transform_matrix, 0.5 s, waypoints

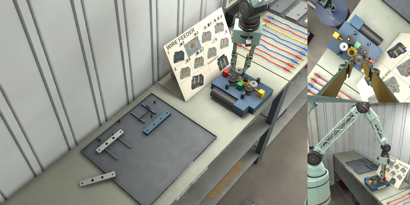R 703 -243 908, 0 0 -100, 87 49 0, 38. Base. Camera 122 929 2099, 46 -46 -76, -73 -69 -3
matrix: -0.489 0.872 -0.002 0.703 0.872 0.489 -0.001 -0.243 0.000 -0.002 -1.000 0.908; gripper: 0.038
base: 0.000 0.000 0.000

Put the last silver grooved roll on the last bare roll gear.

matrix: -0.488 0.873 -0.002 0.704 0.873 0.488 -0.001 -0.242 0.000 -0.002 -1.000 0.886; gripper: 0.000
